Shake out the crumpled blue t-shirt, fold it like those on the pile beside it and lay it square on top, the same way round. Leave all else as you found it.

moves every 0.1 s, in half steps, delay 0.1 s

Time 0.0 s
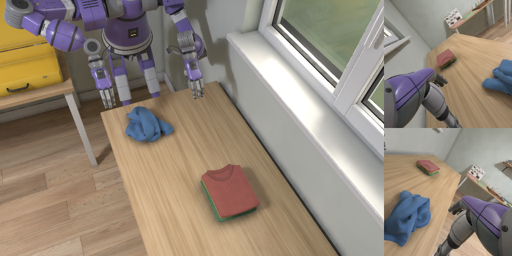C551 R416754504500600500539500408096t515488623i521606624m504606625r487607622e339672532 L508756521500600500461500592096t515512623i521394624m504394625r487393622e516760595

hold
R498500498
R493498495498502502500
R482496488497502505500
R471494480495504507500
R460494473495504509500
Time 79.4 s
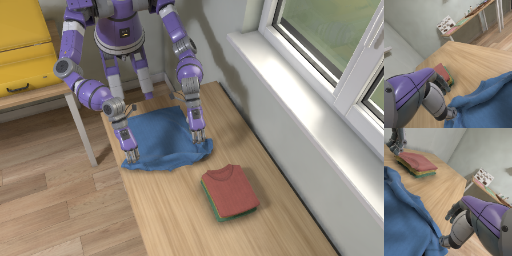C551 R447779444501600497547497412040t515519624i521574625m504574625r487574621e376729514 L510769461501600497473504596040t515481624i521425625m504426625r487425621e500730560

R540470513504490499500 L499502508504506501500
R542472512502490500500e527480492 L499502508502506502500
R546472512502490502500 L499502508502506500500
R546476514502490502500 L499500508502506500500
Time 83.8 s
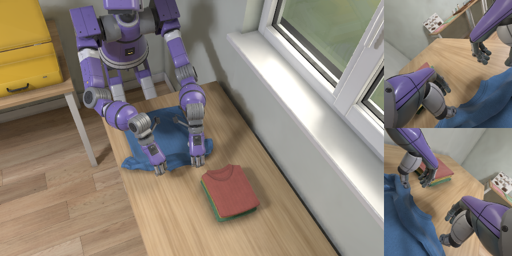C551 R474789435496600505559506420033t515523624i521571625m504572625r487573621e404753499 L510789444500600504486496599034t515476624i521428625m504428625r487427621e502753539

R511512505502496502500i500501500 L491514495502506500500t500504501i500498501
R506516503 L494516497m500499501
R504518501 L496520499
R502520502 L498522498
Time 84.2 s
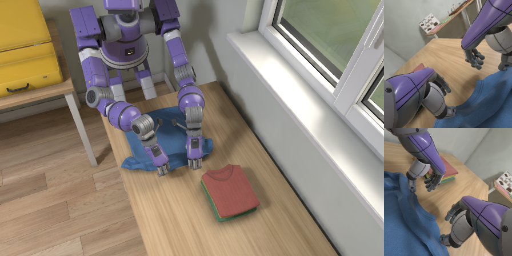C551 R476791436495600506561508421036t515522624i521572625m504572625r487573621e407752500 L508792443500600505489495599035t515477625i521427626m504427626r487427621e501751538

R502524502 L498524498t500501500
R502524502 L498524500
R500516502 L500516502
hold
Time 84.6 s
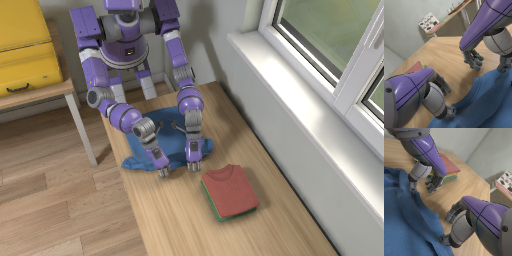C551 R476796436495600506561508421036t515522624i521572625m504572625r487573621e408754501 L508797443500600505489495599036t515478625i521427626m504427626r487427621e500752538

hold
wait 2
R500502500 L500502500
R500506500 L500506500
R500510500 L500510500
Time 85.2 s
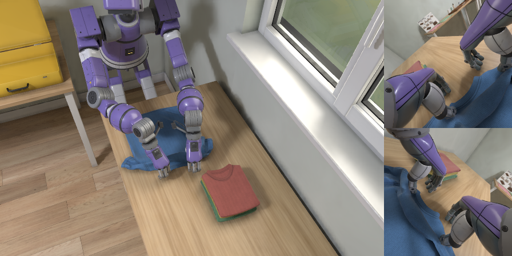C551 R476797436495600506561508421036t515522624i521572625m504572625r487573621e408754501 L508797443500600505489495599036t515478625i521427626m504427626r487427621e500753538

R500510500 L500510500
R500508500 L500510500
R500508500 L500508500
L500508502
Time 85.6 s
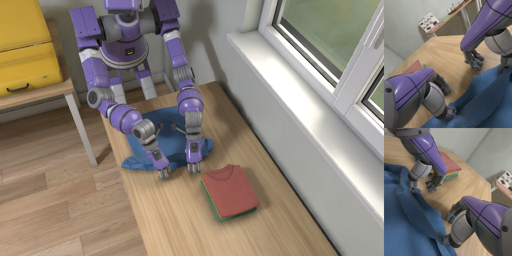C551 R476798436495600506561508421035t515522624i521572625m504572625r487573621e408755501 L508799443500600504489496599036t515478625i521428626m504428626r487427621e499753538

hold
Li501500500
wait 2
R498504502t500505500i500496500m500495500r500496500 Lt500494500i500505500m500506500r500504500
R497504505 L499508506
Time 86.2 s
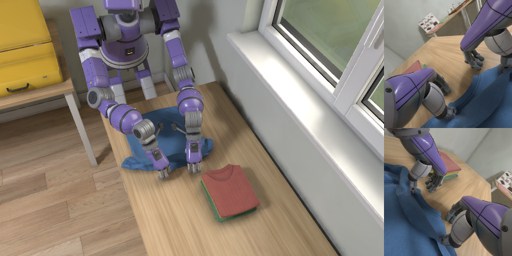C551 R476799436495600506561507421035t515522624i521572625m504572625r487573621e408755501 L508799443500600504489496599036t515479625i521428625m504428626r487427621e499753538

R495506505m500495500r500496500 L499508510i500506500m500506500r500504500
R495504505t500504500i500496500m500495500r500496500 L499508510t500495500i500506500m500506500r500504500
R495504507t500504500i500496500m500495500r500496500 L499508508t500495500i500506500m500506500r500504500
R495504507i500496500m500495500r500496500 L499508510t500495500i500507500m500506500r500504500
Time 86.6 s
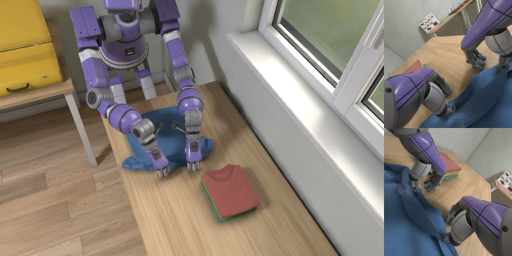C551 R475799437495600506561507421025t515527624i521568625m504566625r487568621e406756502 L508799444500600504489496599024t515472625i521432626m504435626r487432621e500755540

R495504507t499504500i500496500m500495500r500496500 L499508510t500495500i500508500m500506500r500504500
R495504507i500495500m500495500r500496500 L499508510t500495500i500508500m500506500r500504500
R495504505t500504500i500495500m500495500r500496500 L499508508t500495500i500508499m500506500r500504500
R496506503t500504500i500495500m500495500r500496500 L501508506t500495500i500509499m500506500r500504500
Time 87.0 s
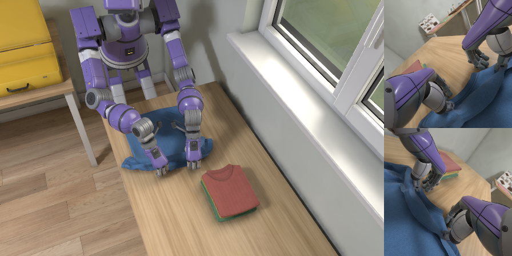C551 R475799438495600506561507421015t515532624i521564625m504560625r487562621e405757502 L508799445500600504489496599010t515466625i521439626m504443626r487438621e500756541

Rt500504500i500495500m500495500r500496500 Lt500495500i500508499m500506499r500504500
Rt500504500i500494500m500495500r500496500 Lt499495499i500507499m500506499r500504500
Rt500505500i500494500m500495500r500495500 Lt499494500i500506499m500505500r500504500
Rt500505500i500494500m500495500r500495500 Lt499494500i500505499m500504500r500504500
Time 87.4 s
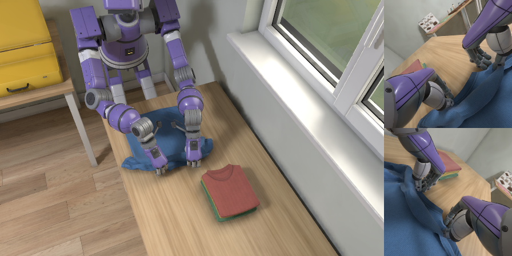C551 R474799439495600506561507421005t515536624i521558626m504553626r487557621e405758502 L508799446500600504489496599000t516461625i521448626m504449626r487443621e500757541

Rt500505500i500493500m500495500r500495500 Lt500493500r500504500
Rt500506500i500492499r500495500 L500506502t500490497i499506498m500503498r500506500
Rt500507499i500492498r500495500 Lt502475490i498515494m501507496r500507500
Rt500505498i499495498r500496500 Lt504463481i497523489m501511494
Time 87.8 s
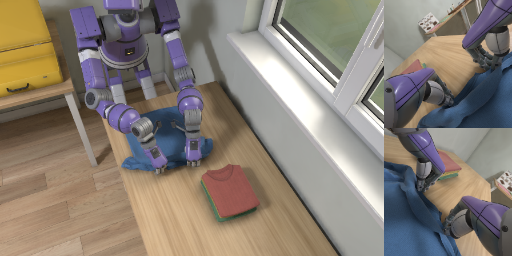C551 R474799439495600506561507421000t515539625i522553626m504549627r487551622e405758502 L508799446500600505489495599000t515458626i522449626m504452626r487448621e500757541

Rt502520492i498487495m501493496 Lt505460478i495524487m501511494
Rt504533484i497480491m501489494 Lt506465480i494520489
Rt506541478i497476488m501487492 Li496521489
hold
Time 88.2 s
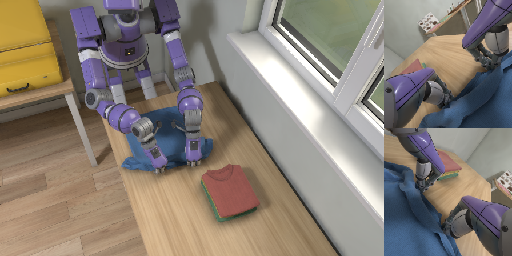C551 R474799439495600506561508421000t515539625i522551626m504548626r487547622e405758502 L508799446500600505489495599000t514450623i522452625m505454625r487453621e500757541

Li496522488
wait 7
R499500496 L502498498
R499494494 L501492496498500500500
R501486490498502498500 L501484494496500501500
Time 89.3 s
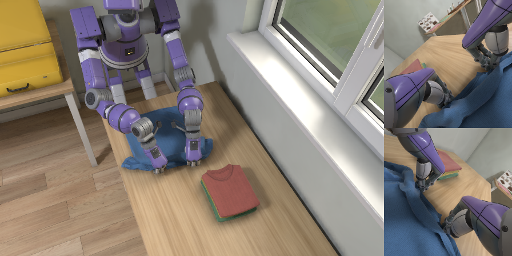C551 R474799439495600506561508421000t515541625i522552626m504547625r487547622e405757502 L508799446500600505489495599000t514450623i522452625m505454625r487453621e500757541

R500480486 L501478492496498501500
R502478482 L501476490496498499500
R502480482500500498500t506530482m501490494 L500478488496500499500
R502486484498500498500 L500484488494500499500
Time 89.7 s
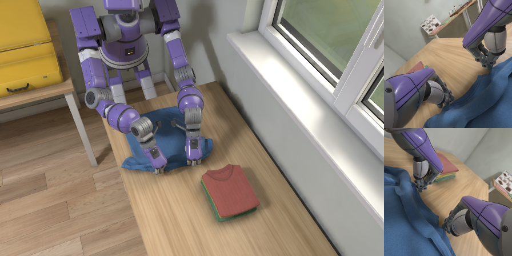C551 R474795436496600505561507421000t514549622i522548625m504546625r487547622e406755501 L508795444500600502488498599000t514450623i522452625m505454625r487453621e501756540

R502488482496500499500 L501488490492500499500
R501490480495500497500 L499492490492500499500
R499492480495500497500t501493503i499502501m500504501r500504500 L500492486492500499500t501507501i499498500m499496500r500496500
R499494478 L498494484490500499500
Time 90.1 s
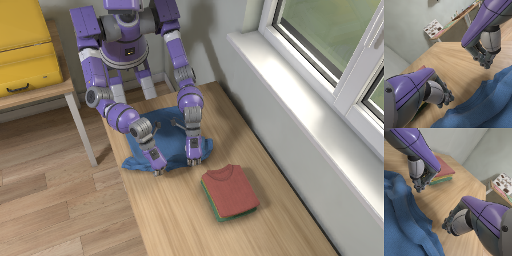C551 R475792431498600503561504421000t514550622i522548625m504546625r487547622e407752499 L508792441501600497488503599000t514450623i522452625m505454625r487453621e501755540

R499496478498500498500i499501500 L498496486490500499500
R500498488t502501500i499495498m500501500 L499500492t504485493i498512495m500503498
R499498496498500498500t502505498i499492497m500500499 Lt505475486i497518491m501506496
Rt502508496i498490496m501499498 Lt505477487i497517492m501506497
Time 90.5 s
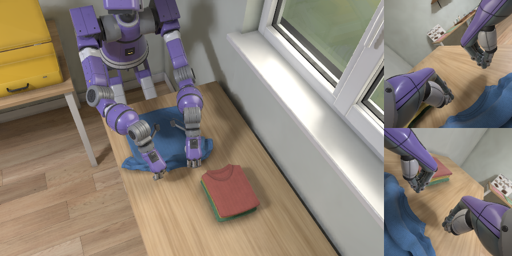C551 R474791427499600501561502421000t514549623i522553626m504548625r487551622e408750499 L508791438501600491488509599000t514450622i522450625m504453624r487449621e500755540

Rt503509496i498489496m501498499 L500500500t504481490i497513494m501505498
Rt504516492i497485493m501495497 Lt505479488i497515493m501506497
Rt504520490i497483492m500494497 Lt504482490i498513493m501505497
Rt504517492i499484493m500495497 Lt504483491i498512494
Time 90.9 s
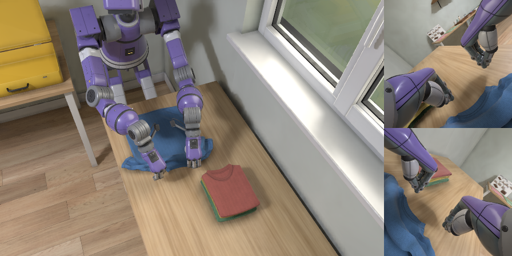C551 R474791427499600501561501421000t513550622i520553626m504548624r487551622e408750499 L508791438501600491488509599000t514449622i522452625m505452624r487449621e500755540

Rt504518491i498484493 Lt504480489i497514493m500506497
Rt502511494i495493497m501496498 Lt505474485i498518491m500508496
Rt502511494
Rt502512494i495492496 Lt504481489i497514493m501506497
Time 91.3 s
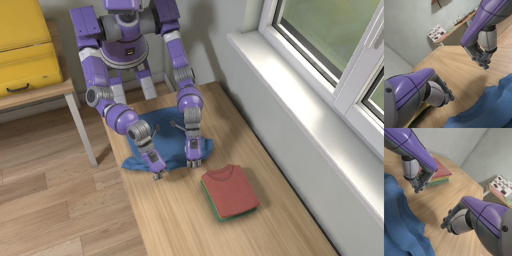C551 R474791427499600501561501421000t515554620i524547624m504548624r487551622e408750499 L508791438501600491488509599000t513447621i522452624m503451624r487449621e500755540

Rt503513493i497489494m501495497 Lt505485492i498512494m502505498
Ri497488494 Lt505484492
Rt504515492i497488494m501494497 Lt504481490i497513494m501506497
Rt504518489i496487494m501493496 Lt503480489m500507497
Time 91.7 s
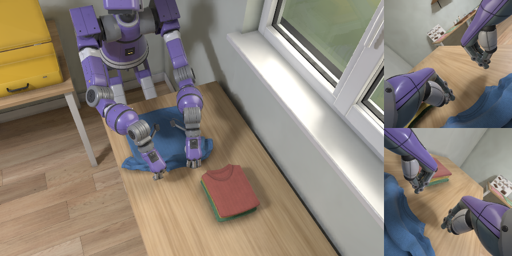C551 R474791427499600501561501421000t515555620i523547624m504549624r487551622e408750499 L508791438501600491488509599000t515447621i524453624m505451624r487449621e500755540

Rt505517490 Lt503482490
Rt506515491 Lt504486493i499512495m501505498
Rt505514492i499486493m502493496 Lt505490495i500510496m502504498
Lt505491496i501509496
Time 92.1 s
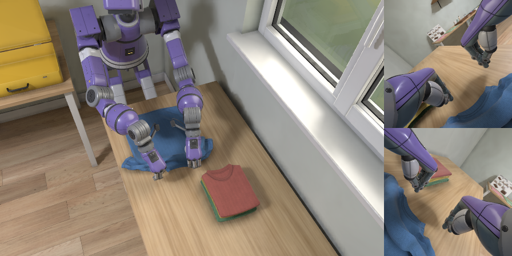C551 R474791427499600501561501421000t513556619i520548625m503549624r487551622e408750499 L508791438501600491488509599000t512448621i519451625m503450625r487449621e500755540

Rt505516491i498485493m501493496 Lt505487494i500511495m501506498
Rt504520488i496485492m501492496 Lt505482491i499513494m501507497
Rt504518489i496486493m501492496 Lt504483491
Rt504515491i497487493m501493496 Lt505488494i500511495m501505497
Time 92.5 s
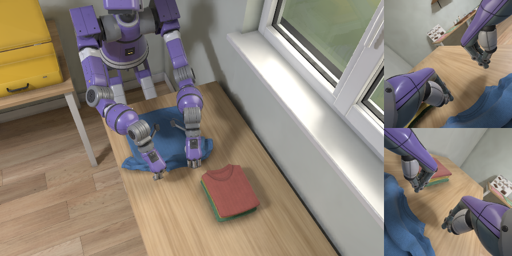C551 R474791427499600501561501421000t514556619i522547624m504549624r487551622e408750499 L508791438501600491488509599000t512448621i519452625m503450625r487449621e500755540

Rt504516490i497486493 Lt506486493i501511495m502507497
Rt504517490 Lt506484492i500512494
Rt505518489i497485492m501492496 Lt505482490i498513493m501508496
Rt505517490i498485492m501493496 Lm501508496
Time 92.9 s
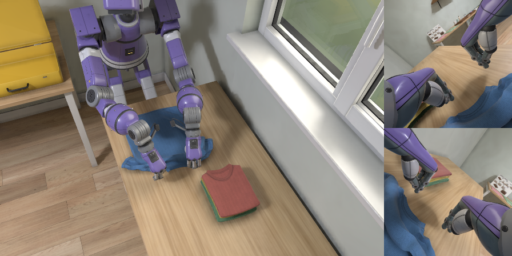C551 R474791427499600501561501421000t514556619i522547624m504549624r487551622e408750499 L508791438501600491488509599000t514447621i522452624m504450625r487449621e500755540

Lt504481489i497514493
Lt505480489
Rt505518490m502492496 Lt505479487i497515492m501509495
Lt504480489i497515493
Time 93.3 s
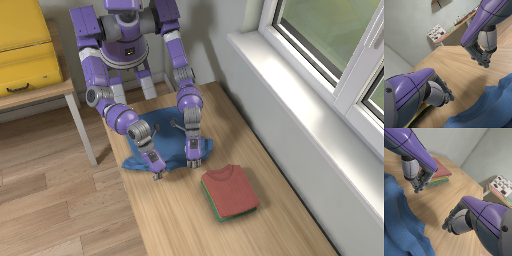C551 R474791427499600501561501421000t513557619i520547624m503549624r487551622e408750499 L508791438501600491488509599000t514446620i522452624m504450625r487449621e500755540

Rt505518489i499485492 Lt504481489m501509496
hold
Rm500491495 Lt504486492i498513494m500507496
Rt505519488i498484492 Lt503488493i498512494m500507496
Rt505518488i498485492 Lt504488494
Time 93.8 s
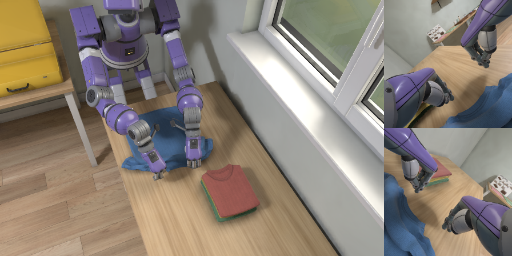C551 R474791427499600501561501421000t514557619i521547623m504549625r487551622e408750499 L508791438501600491488509599000t514446620i521452625m504450625r487449621e500755540

Rt505514492i499488494m502493496 Lt505483491i499514493m502508496
Rt505512493i498488495m502494497 Lt504480489i496514493m501509496
Rt505515491i499487494m502493496
Rt505514492i499487494m502493496 Lt504485492i498513494m501508496
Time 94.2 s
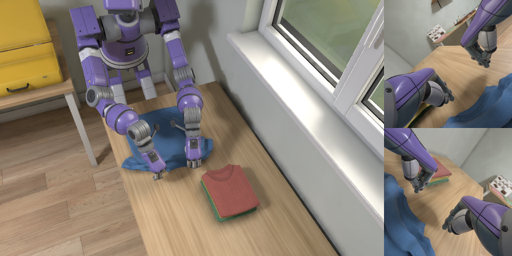C551 R474791427499600501561501421000t513557619i521547624m503549624r487551622e408750499 L508791438501600491488509599000t514445620i522453624m504450625r487449621e500755540

Rt504511494i498489494m501494497 Lt503493496i498508496m502505497
Rt505513493i499488494 Lt503493497
Rt505514492i499487493m501493496 Lt504489494i499511495m501507496
Ri500487494m502493496 Lt504482489i497514493m501509495
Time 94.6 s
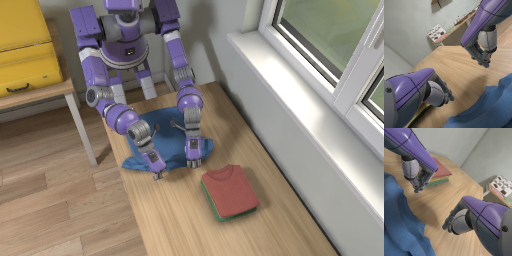C551 R474791427499600501561501421000t512557619i520547624m503549625r487551622e408750499 L508791438501600491488509599000t514445620i522453624m504450625r487449621e500755540

Lt504484491i496513494m501508496
R508500511500498500500t505515492 L505500507502500500500t504485492i497512494
R516500528t505514493 L509500519504500501500
R519502536500498500500t505513493i499488494 L512502527506500501500t504487493i498512494m501507496
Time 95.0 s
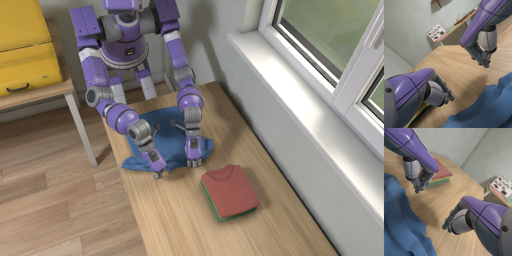C551 R476791429500600500561501421000t513557619i520546624m503549624r487551622e408751499 L508791439501600492488508599000t513444620i521452624m503450625r487449621e500756540

R517504534500496500500t505510494i499489495m502494497 L511502525506500501500t505488493
R516504528t505510495i499490495m502495497 L509504519506500501500
R511506525502496500500t503510494m501494497 L506504517508500501500t505485492i499514494m502508496
R507504521t503512493 L506504515508500501500t505483490i499515492m502509495
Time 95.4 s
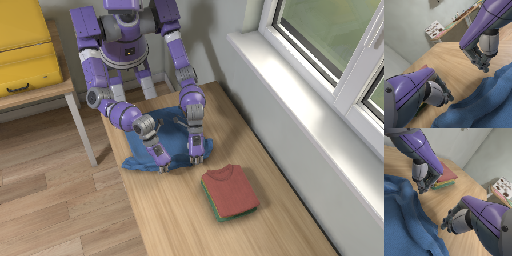C551 R479792436500600500563501422000t515557619i524544623m504548624r487551622e407755501 L510791445500600496488504599000t513444619i520453624m503450625r487449621e503758543

R504506518500496500500t503514492i495491496 L504504512506500501500t505484491i499514493
R500510512t503512493 L499508510t504486492m501508496
R497512508t503510494i495493496m501495497 L497512508502500500500t505482489i498516492m501509495
R497518506t501491504i496503501m501501500 L497520506
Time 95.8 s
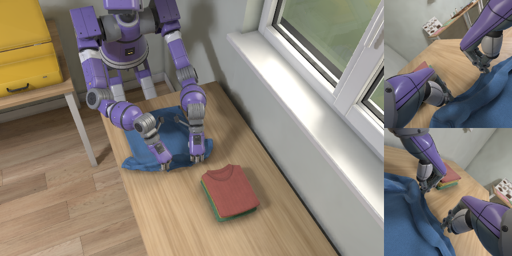C551 R480793439500600500565501424000t515558618i525545624m503548624r487551622e406757502 L511793447500600500488500599000t514444619i521453624m504450625r487449621e503759544

R499522506t503508496i496492496m501496497 L497524506t506475487i497521489m501515494r500504500
R499518504t505515491i498486493m501493496 L499518504
R500506500t506520487i498480490m502487495r500496500 L500506502t505475486m501514493
Rm502487495 Lt505474484
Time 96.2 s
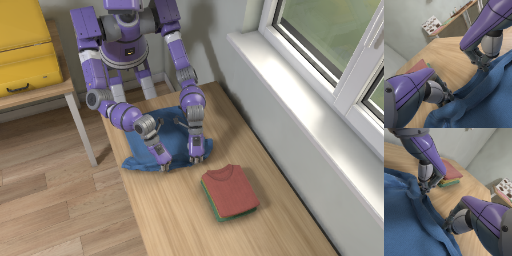C551 R480797440500600500565501424000t513558618i521546624m503548624r487551622e405759503 L511797448500600501488499599000t514444621i522452625m504451626r487453621e503761545

hold
hold
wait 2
R500502500 L500502500
R500504500 L500506500
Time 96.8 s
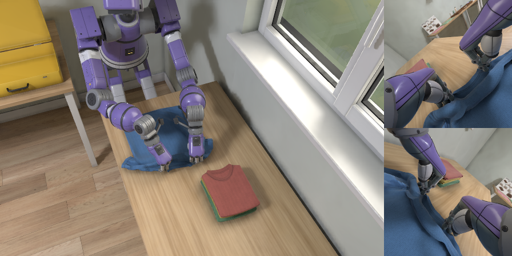C551 R480797440500600500565501424000t513558618i521546624m504547625r487547622e405759503 L511797449500600501488499599000t513443620i522453625m503452626r487453621e503761545

R500508500 L500508500
R500510500 L500508498
R500510500 L500508500
R500506500 L500508500
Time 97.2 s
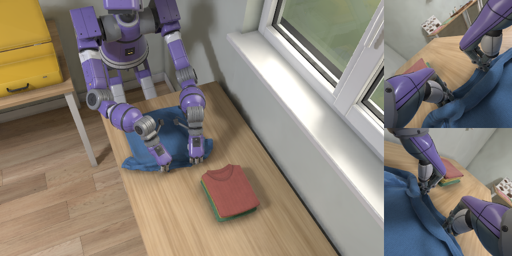C551 R480799440500600500565501424000t513558618i521546624m504547625r487547622e405760504 L511798448500600501488499599000t513442620i522453625m503453625r487453621e503761545

R500506500
hold
R500504500
R499504496 L500504498
R501504492 L499504494m502510494
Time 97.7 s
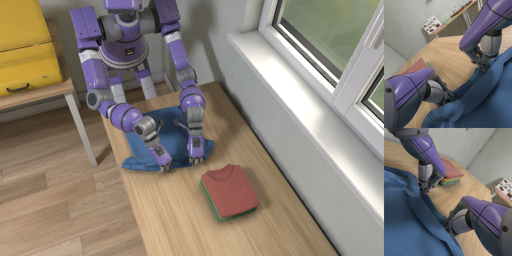C551 R480799440500600500565500424000t513558618i521546624m504547625r487547622e405760504 L511799448500600500488500599000t513442620i522453624m503454625r487453621e503761545

R502504488 L501504492
R502504484 L501502490t506476485
R502502482 L500502488
R501504480 L502502486
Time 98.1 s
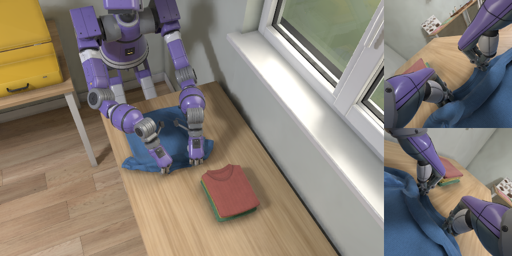C551 R480799438499600500565501424000t513558618i521546624m504546625r487547622e407758503 L510799447500600501488499599000t514442620i522453625m504456624r487453621e502760544

R501504480 L502502488
R501502480 L500504488
R503502479 L500504486
R501504480 L500502486
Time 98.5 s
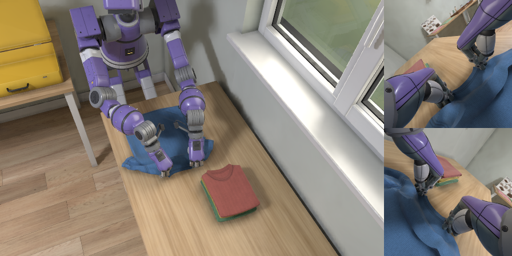C551 R481799434500600501565501424000t513558618i521546624m504546625r487547622e410755502 L511799444500600501488499599000t513442620i522453624m505458622r487453621e501757542

R501504480 L502502488m501506497
R502502482 L502504488
R502502484 L500504488
R502504486 L501502490
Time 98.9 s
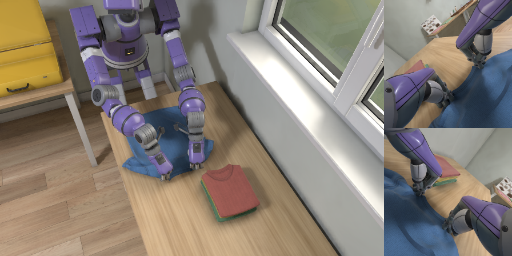C551 R481799430500600501565501424000t513558618i521546624m504546625r487547622e413751501 L511799441500600501488499599000t512442620i522454624m504458622r487453621e500753539

R503504490 L499502494
R501504492 L501502496
L501502496
R500502498
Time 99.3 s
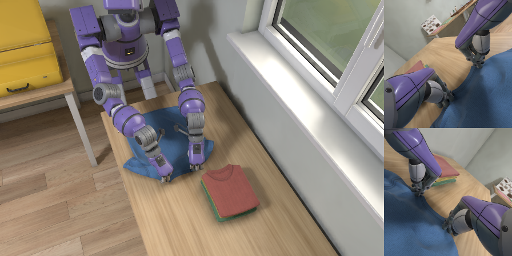C551 R481799428500600500565501424000t513558618i521546624m504546625r487547622e416748500 L511799440500600501488499599000t512441620i522454624m504458622r487453621e500751537

hold
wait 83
R500496498 L500496500
R500480498e504476501 L500480498e498478500
R501458496e505454503 L501458496498500500500e496454499
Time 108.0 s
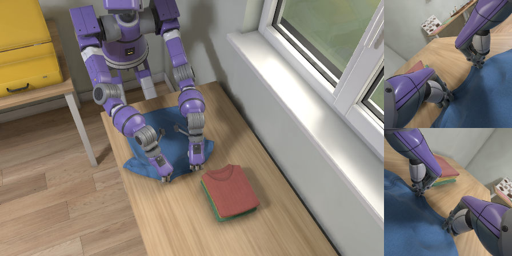C551 R481799428499600500565501424000t513558618i521546624m504547625r487547622e416748500 L511799440500600501488499599000t512441620i522454624m504459622r487453621e500751537

R502442498498500498500e505444503 L499442496e496442501
R500450502e505444505 L500450502e496442501
R500458502e511440509 L500456500e494438499
R500468500t502491504i500501500m501502499r500504500e520434511 L498470500e490434497
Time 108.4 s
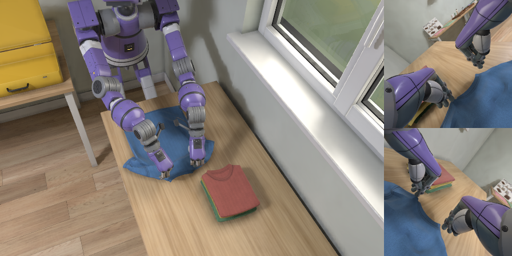C551 R481788427500600500565500424000t513558618i521546624m504547625r487547622e417737501 L511788440500600500488500599000t512441620i522454624m504459622r487453621e499740537

R498488502502500502500e528432514 L498488502t503516505i499496501m500491503r500496500e485432494
R498504502t503497502i499497499m501499498 L499504504502500500500
R500508502t504512493i498487494m501494496 L500508502
Lt503496498i498509496m500496502
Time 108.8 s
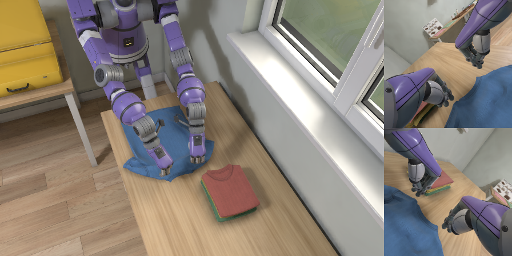C551 R481784427500600501565501424000t514558619i522548625m504548625r487551622e421724504 L511784440500600500488500599000t513443620i522451625m504458621r487450621e496727536

Rt504507496i498489494m501495497 Lt504489493i498513494m500498501
Rt505510495i500488494 Lt505488493i498513494m500499501
Rt506515491i500486493m501493496 Lt505487492i499514493
Rt507520488i500486493m502491495 Lt505485491m500499501
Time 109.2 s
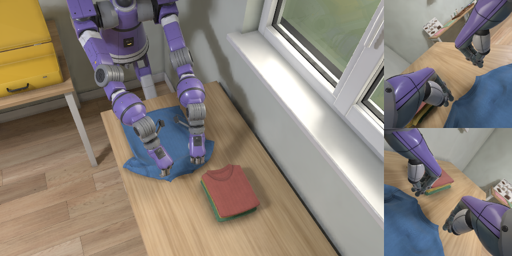C551 R481785428499600501565501424000t512557618i519545623m503548625r487551622e421725504 L511785440500600501488499599000t513443619i521453624m505459620r487449621e496727536

Rt506517490i500487493m502492495 Lt504487493i497511495
Rt505514492i499488494m501493496 Lt505485491i498513494m500499501
Li499514493
Rt505512493i498489494 Lt505488493i499512494m500498502
